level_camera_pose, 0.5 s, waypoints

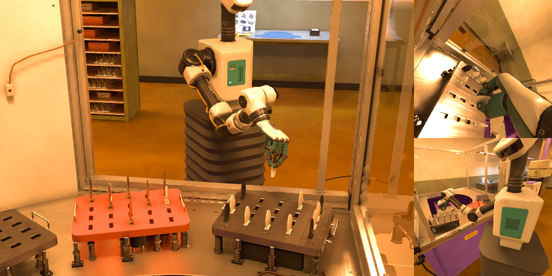R 216 636 1478, -13 95 -27, 84 -4 -54, 2, tips 15 37 124, 24 53 126, 7 54 125, -10 43 56, -22 42 50. Base. Camera 879, 0 35 94, 100 0 0
R554659620487595473584496446002t500500500i500500500m500500500r500500500l500500500 B500500500

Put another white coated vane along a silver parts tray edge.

R561679620487595472583495445000t502514495i498492497m499494497r500499500 B500501500
